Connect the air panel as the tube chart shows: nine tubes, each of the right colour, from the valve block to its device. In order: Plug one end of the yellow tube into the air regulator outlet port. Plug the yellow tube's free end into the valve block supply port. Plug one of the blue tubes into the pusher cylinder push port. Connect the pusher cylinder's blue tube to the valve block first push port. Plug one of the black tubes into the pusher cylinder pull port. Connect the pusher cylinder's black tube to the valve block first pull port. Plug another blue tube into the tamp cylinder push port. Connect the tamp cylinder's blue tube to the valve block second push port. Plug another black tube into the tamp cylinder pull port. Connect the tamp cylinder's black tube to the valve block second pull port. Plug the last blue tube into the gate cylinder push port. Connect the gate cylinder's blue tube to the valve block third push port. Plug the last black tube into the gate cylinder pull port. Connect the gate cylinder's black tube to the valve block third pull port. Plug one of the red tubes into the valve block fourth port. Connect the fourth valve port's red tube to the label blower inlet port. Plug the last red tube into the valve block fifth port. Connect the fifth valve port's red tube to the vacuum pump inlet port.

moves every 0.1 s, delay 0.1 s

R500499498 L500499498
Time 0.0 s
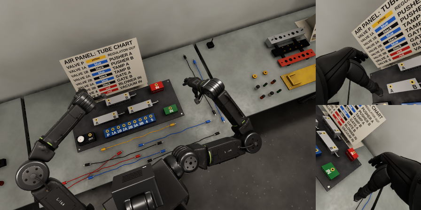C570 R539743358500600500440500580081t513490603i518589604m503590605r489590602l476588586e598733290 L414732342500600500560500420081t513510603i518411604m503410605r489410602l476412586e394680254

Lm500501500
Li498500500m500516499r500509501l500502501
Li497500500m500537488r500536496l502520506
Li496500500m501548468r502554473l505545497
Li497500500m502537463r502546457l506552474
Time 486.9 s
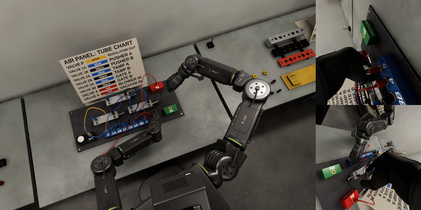C570 R516745363483597517430500429015t512520604i513559606m505537562r492534555l482533550e593685328 L487789341444568547429490430012t513478604i512443605m505463561r492466555l482467549e437734261

hold
hold
L500499499
hold
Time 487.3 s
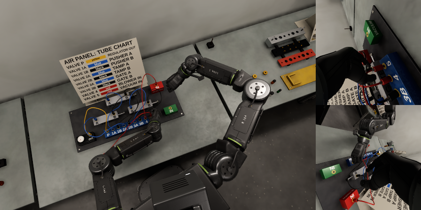C570 R516745363483597517430500429015t512520604i513559606m505537562r492534555l482533550e593685328 L487787341444568547429490430012t513478605i512443605m505463562r492466555l482468550e436734261

hold
L499499499t500499500i500501500
L499499500t501493499i501507499m500500499r500500499l500500499
Lt500498500i500502500m500500501r500501500l500499500
Lt500496500i500504500m500500501r500501500
Lt499497500i500503500m500500501r500500501l500500501
Li500504500
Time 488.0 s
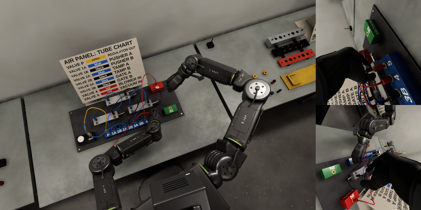C570 R516745363483597517430500429015t512520604i513559606m505537562r492534555l482533550e593685328 L487787341444568547429490430007t513475604i513446605m505463563r492467555l482467550e436734261

Lt500496500i501504500
Lt500496500i500504500
Li500504500
Lt500496500i500504500
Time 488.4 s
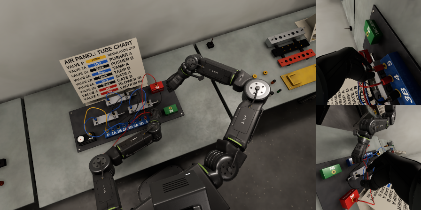C570 R516745363483597517430500429015t512520604i513559606m505537562r492534555l482533550e593685328 L487786341444568547429490430000t513470604i513452605m505463563r492466556l482467550e436734261

Lt500496500i500504500
Lt500496500i501505500
Lt500495500i501505499
L499500499t500493500i501506499
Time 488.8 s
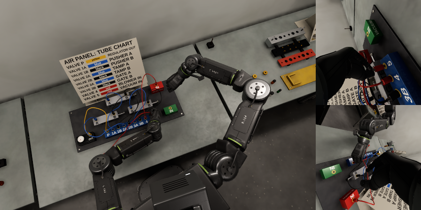C570 R517745363483597517430500429015t512520604i513559606m505537562r492534555l482533550e592685328 L487786341444568547429490430000t512468605i514454606m505463563r492466556l482467550e437734261

Lt500492499i501507498
Lt501491497r500500499
Lt502480493i504520492m500500498r500500498l500500498
Lt503470487i505528486m500500497r500500497l501500498
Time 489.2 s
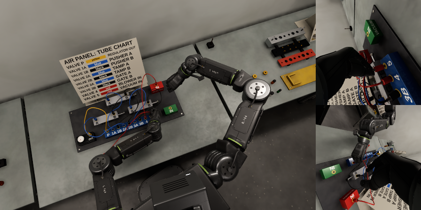C570 R517745363483597517430500429015t512520604i513559606m505537562r492534555l482533550e592685328 L487786341444568547429490430000t512467606i514455606m505463563r492466556l482467550e437734261

Lt504467486i506529484
Lm500500497r500500498l501500498
L499503499m500500497r500500498
L499505499i506530484r500500498l500500498
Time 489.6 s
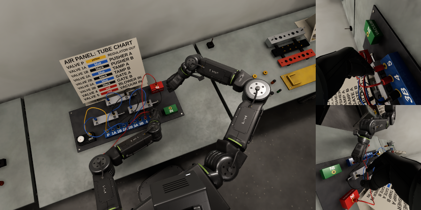C570 R516745363483597517430500429015t512520604i513559606m505537562r492534555l482533550e592685328 L487786341444568547429490430000t512465606i514454606m505463559r492466553l483467548e436734261

L499507498m500500497r500500498l500500498
L498507498r500500498
L497508498m500500497r500500498l500500498
L497508498r500500498
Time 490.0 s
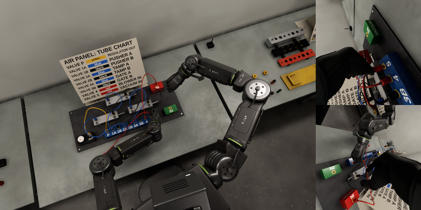C570 R517745363483597517430500429015t512520604i513559606m505537562r492534555l482533550e592685328 L487787341444568547429490430000t512465606i513454606m505463556r492467551l482467546e437734261

L497509498m500500498r500499498l500499498
L498510498m500499498
L498510498
L498510498r500499499l500499499
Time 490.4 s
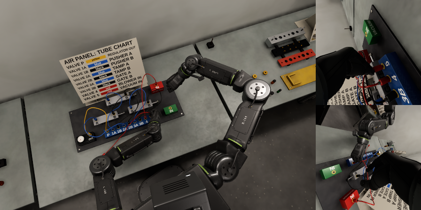C570 R517745363483597517430500429015t512520604i513559606m505537562r492534555l482533550e592685328 L487788340444568547429490430000t512465606i513454606m505463554r492466548l482466544e437735260

hold
hold
L498502500r499499499
L499498501t504470486
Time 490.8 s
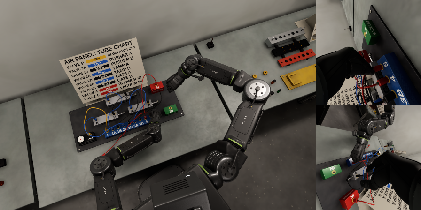C570 R517745363483597517430500429015t512520604i513559606m505537562r492534555l482533550e592685328 L487789340444568548429490430000t512465606i513454606m505462553r492465548l482465543e437735260

L499497501t503478490i505523489m500500501r500500501l500500501
Lt501494496i501508496m500500504r500501503l500501502
L499500500t501504499i500498499m500500507r500502507l501502506
Lt501506499i500496499m500500505r500501504l500501504
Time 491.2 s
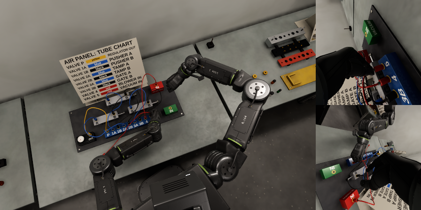C570 R516745363483597517430500429015t512520604i513559606m505537562r492534555l482533550e592685328 L487788341444568547429490430000t512466605i513453606m505462555r492465549l482466544e437735261

Lm500500503r500500503
Lt500505499m500500502r500500502l500500501
Lt500501500l501501502
L501497497t500503500i500497500
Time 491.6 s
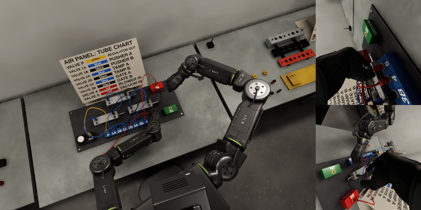C570 R516745363483597517430500429015t512520604i513559606m505537562r492534555l482533550e592685328 L487788341444568547429490430003t513471604i513450605m505462560r492466553l482467548e437735261

L506488491t500507500i499492500m500501501r500500501l500500502e498494503
R498500497 L509476483499500499500r500500501
R488503489 L502463473496499495500
R476507479500500499500 L489456466491499489500m500501501
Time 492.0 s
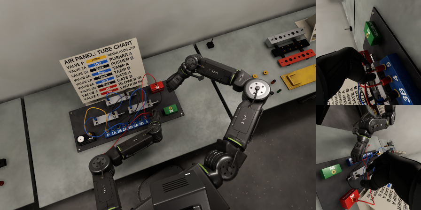C570 R516745363483597517430500429015t512520604i513559606m505537562r492534555l482533550e592685328 L488785339444569547429490430011t513477604i513444605m505463561r492466555l482467550e436733261

R462512468497500496500 L471453463485498483500
R453515461492500492500 L460455463481498479500
R448517456487500488500 L454457465479497476500e446468469
R446518454483500484500 L454459467478497475500
